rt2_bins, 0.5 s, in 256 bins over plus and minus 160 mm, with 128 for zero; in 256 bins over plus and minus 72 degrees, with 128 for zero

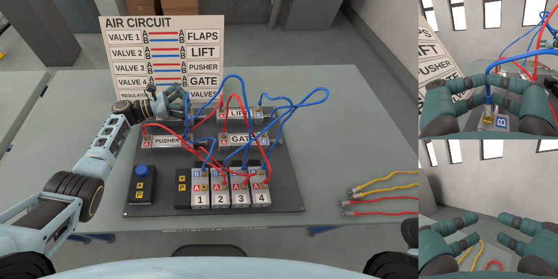R 277 -620 997, 48 -87 0, -87 -48 0, 26, tips 18 -21 109, 19 21 109, -19 21 109, -19 -21 109. L 591 57 937, 24 -97 7, -97 -25 -2, 0, tips 19 4 107, 19 -8 107, -19 -10 109, -19 11 110. Base. Head 0 57. Camera 121 -1 1411, 54 0 -84, 0 -100 0

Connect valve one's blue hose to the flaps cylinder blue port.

0 128 128 128 128 128 128 195 128 128 128 128 128 128 128 128 128 128 128 128 128 128 121 128 128 128 255 128 128 128 128 128 128 128 128 128 128 128 128 128 128 128 128 128
